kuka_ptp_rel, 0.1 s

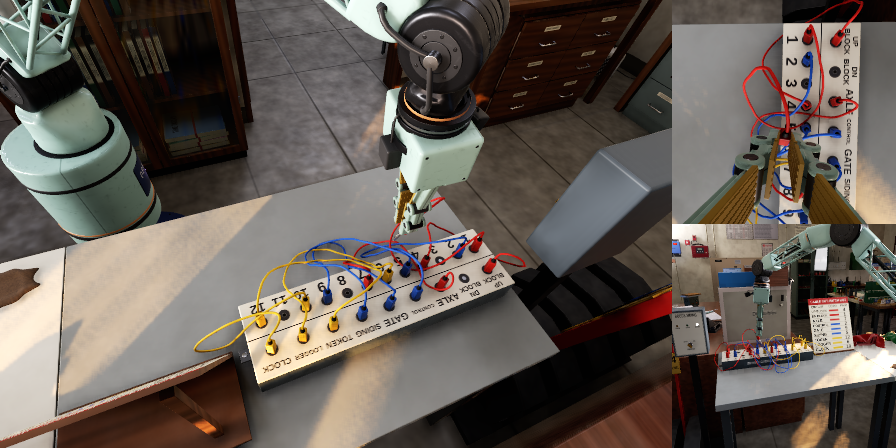R joints 50 41 71 9 67 -47, 654 -678 207, 12 7 -99, -11 -99 -9, 13. Torso joints 15. Base. Camera 365 -995 700, 26 56 -79, 93 -37 5

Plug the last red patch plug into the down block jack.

PTP_REL {A1 0.73, A2 0.09, A3 0.29, A4 3.30, A5 -2.82, A6 -3.83}
GRIP(0.0)
